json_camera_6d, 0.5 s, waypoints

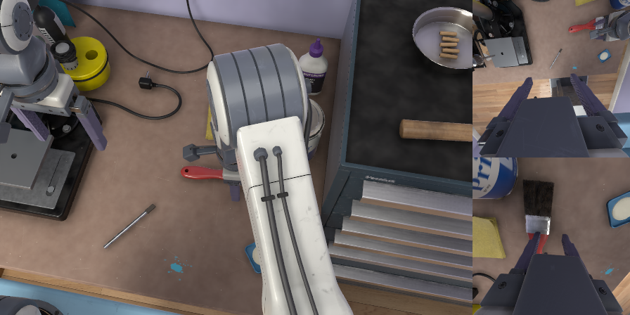R 1 57 973, 2 43 90, -10 90 -43, 45. L -244 -30 681, 1 45 89, 98 16 -10, 80. Camera 924, -1 -45 -89
{"right": {"position": [0.001, 0.057, 0.973], "rotation": [0.995, 0.080, -0.061, -0.099, 0.899, -0.427], "gripper": 0.045}, "left": {"position": [-0.244, -0.030, 0.681], "rotation": [0.188, -0.880, 0.437, 0.982, 0.161, -0.097], "gripper": 0.080}}

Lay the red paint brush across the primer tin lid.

{"right": {"position": [-0.015, 0.037, 0.967], "rotation": [0.995, 0.079, -0.062, -0.098, 0.895, -0.435], "gripper": 0.050}, "left": {"position": [-0.244, -0.030, 0.681], "rotation": [0.188, -0.880, 0.437, 0.982, 0.161, -0.097], "gripper": 0.080}}
